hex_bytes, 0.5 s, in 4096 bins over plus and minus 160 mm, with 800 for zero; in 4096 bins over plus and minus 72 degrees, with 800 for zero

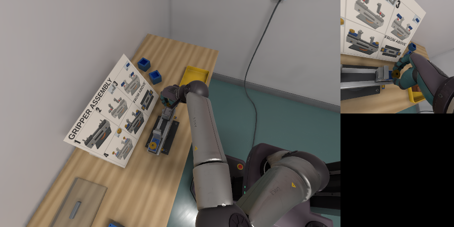R -3 623 355, 0 100 -1, -68 1 73, 20, tips 10 29 124, 24 61 125, 7 65 126, -10 41 59, -21 40 53. Camera 764, 0 89 45, 100 0 0

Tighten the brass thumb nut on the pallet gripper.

7FE7FF8007FD80E86BF3482B8007FE8008008008077E97F58018027EB7FB80D7EE
